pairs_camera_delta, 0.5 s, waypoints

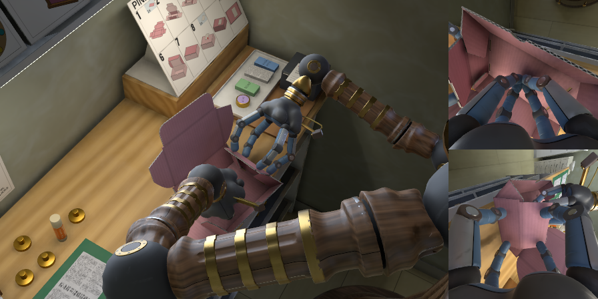R 80 21 1426, -56 83 5, -78 -51 -36, 101, tips 0 -60 179, 60 0 178, 0 60 179, -60 0 179. L 1 132 1403, 14 21 97, 42 87 -25, 0, tips 0 7 179, 9 -2 180, 1 -12 180, -9 -3 180. Base. Camera 1983, 4 -64 -77

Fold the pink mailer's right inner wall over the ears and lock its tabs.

R: position x=-8 y=+12 z=+2 rotation rx=+10.4 ry=+7.5 rz=-5.7 grip=-1 thumb thumb_x=+0 thumb_y=+0 thumb_z=+1 index index_x=+0 index_y=+0 index_z=+0 middle middle_x=+0 middle_y=+0 middle_z=+0 ring ring_x=+0 ring_y=+0 ring_z=+0 | L: position x=+1 y=+4 z=+3 rotation rx=-0.4 ry=+0.1 rz=-0.1 thumb thumb_x=+0 thumb_y=-24 thumb_z=-16 index index_x=-36 index_y=+2 index_z=-27 middle middle_x=+0 middle_y=+36 middle_z=-27 ring ring_x=+36 ring_y=+3 ring_z=-27 | base forward=+0 left=+0 turn_left=+0.0
